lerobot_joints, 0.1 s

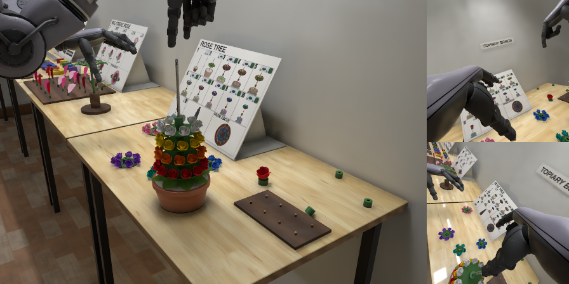R joints 19 -1 115 26 -105 -21, 501 -179 355, -8 10 -99, 79 61 -1, 60, tips 14 -5 124, 25 97 126, 5 43 74, -11 40 66, -27 38 59. L joints -15 -7 117 43 -41 -30, 461 114 256, 45 -49 -75, -82 11 -56, 96, tips 15 12 123, 26 -105 124, 5 -106 125, -16 -106 122, -40 -102 103. Torso joints 587. Base. Camera 106 -885 468, 51 77 -39, 83 -55 0
{"right_j1.pos": 19.3, "right_j2.pos": -1.4, "right_j3.pos": 114.8, "right_j4.pos": 26.3, "right_j5.pos": -105.4, "right_j6.pos": -21.5, "right_grip.pos": 62, "right_thumb_x.pos": 14.5, "right_thumb_y.pos": -4.5, "right_thumb_z.pos": 124.5, "right_index_x.pos": 25.1, "right_index_y.pos": 97.3, "right_index_z.pos": 126.0, "right_middle_x.pos": 5.0, "right_middle_y.pos": 43.4, "right_middle_z.pos": 73.8, "right_ring_x.pos": -11.3, "right_ring_y.pos": 40.4, "right_ring_z.pos": 65.8, "right_little_x.pos": -27.1, "right_little_y.pos": 37.8, "right_little_z.pos": 58.9, "left_j1.pos": -15.4, "left_j2.pos": -7.2, "left_j3.pos": 117.2, "left_j4.pos": 43.3, "left_j5.pos": -41.0, "left_j6.pos": -29.9, "left_grip.pos": 100, "left_thumb_x.pos": 15.1, "left_thumb_y.pos": 12.0, "left_thumb_z.pos": 123.1, "left_index_x.pos": 25.9, "left_index_y.pos": -105.5, "left_index_z.pos": 124.4, "left_middle_x.pos": 5.0, "left_middle_y.pos": -106.2, "left_middle_z.pos": 125.3, "left_ring_x.pos": -16.1, "left_ring_y.pos": -106.3, "left_ring_z.pos": 121.7, "left_little_x.pos": -39.7, "left_little_y.pos": -102.1, "left_little_z.pos": 103.2, "t1.pos": 587.1, "forward.pos": 0.0, "left.pos": 0.0, "turn_left.pos": 0.0}

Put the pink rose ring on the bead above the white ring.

{"right_j1.pos": 19.3, "right_j2.pos": -1.5, "right_j3.pos": 114.8, "right_j4.pos": 26.1, "right_j5.pos": -105.4, "right_j6.pos": -21.6, "right_grip.pos": 62, "right_thumb_x.pos": 14.6, "right_thumb_y.pos": -4.5, "right_thumb_z.pos": 124.5, "right_index_x.pos": 25.2, "right_index_y.pos": 97.2, "right_index_z.pos": 126.0, "right_middle_x.pos": 5.0, "right_middle_y.pos": 43.5, "right_middle_z.pos": 73.9, "right_ring_x.pos": -11.5, "right_ring_y.pos": 40.2, "right_ring_z.pos": 65.3, "right_little_x.pos": -27.5, "right_little_y.pos": 38.1, "right_little_z.pos": 58.5, "left_j1.pos": -15.4, "left_j2.pos": -7.0, "left_j3.pos": 117.3, "left_j4.pos": 43.4, "left_j5.pos": -41.1, "left_j6.pos": -29.8, "left_grip.pos": 100, "left_thumb_x.pos": 15.0, "left_thumb_y.pos": 11.9, "left_thumb_z.pos": 123.1, "left_index_x.pos": 25.9, "left_index_y.pos": -105.4, "left_index_z.pos": 124.4, "left_middle_x.pos": 5.0, "left_middle_y.pos": -106.2, "left_middle_z.pos": 125.3, "left_ring_x.pos": -16.1, "left_ring_y.pos": -106.3, "left_ring_z.pos": 121.7, "left_little_x.pos": -39.7, "left_little_y.pos": -102.0, "left_little_z.pos": 103.2, "t1.pos": 587.1, "forward.pos": 12.5, "left.pos": 46.4, "turn_left.pos": -0.1}
